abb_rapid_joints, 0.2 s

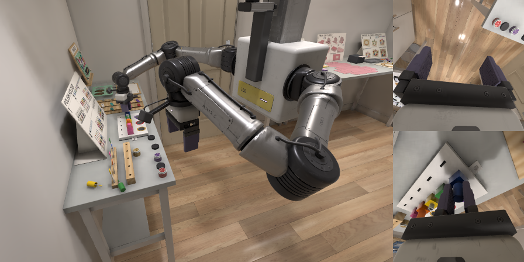R joints 91 66 -112 76 95 -70 -130, 529 -546 69, 0 0 -100, -65 -76 0, 19. L joints 81 35 -61 106 89 -115 69, 494 164 285, 0 0 -100, 0 -100 0, 94. Torso joints 378. Base. Camera 686 600 601, -40 -74 -53, -88 47 0
T_ROB_R: MoveAbsJ [91.5,65.8,-111.7,76.3,95.5,-70.4,-130.3], vmax, fine, tool0;
T_ROB_R: g_MoveTo 19.4;
T_ROB_L: MoveAbsJ [80.9,35.3,-60.6,106.4,89.4,-115.2,69.0], vmax, fine, tool0;
T_ROB_L: g_MoveTo 94.0;
Set_torso [377.7];
Set_base [0.0,0.0,0.0];

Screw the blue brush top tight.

T_ROB_R: MoveAbsJ [90.8,65.9,-110.8,76.2,95.1,-70.6,-108.8], vmax, fine, tool0;
T_ROB_R: g_MoveTo 10.5;
Set_base [0.2,0.0,0.0];
